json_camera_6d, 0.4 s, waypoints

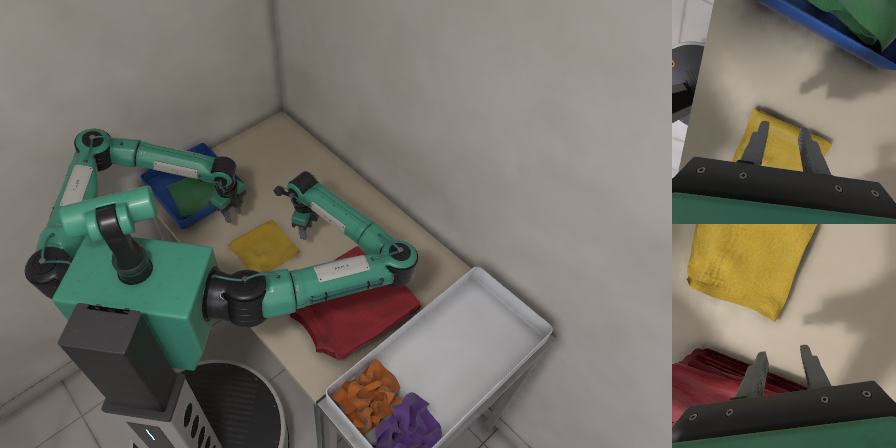R -96 20 1787, 0 62 79, 31 -75 59, 42. L -342 -31 1841, 0 61 79, 58 -64 50, 38. Base. Camera 1543, 0 -61 -79
{"right": {"position": [-0.096, 0.020, 1.787], "rotation": [-0.950, -0.246, 0.194, 0.313, -0.746, 0.588], "gripper": 0.042}, "left": {"position": [-0.342, -0.031, 1.841], "rotation": [-0.815, -0.460, 0.352, 0.579, -0.643, 0.501], "gripper": 0.038}, "base": [0.000, 0.000, 0.000]}

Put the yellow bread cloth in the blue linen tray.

{"right": {"position": [-0.095, 0.020, 1.786], "rotation": [-0.993, -0.092, 0.071, 0.117, -0.783, 0.611], "gripper": 0.042}, "left": {"position": [-0.348, -0.045, 1.851], "rotation": [-0.929, -0.295, 0.224, 0.370, -0.731, 0.574], "gripper": 0.046}, "base": [0.000, 0.000, 0.001]}
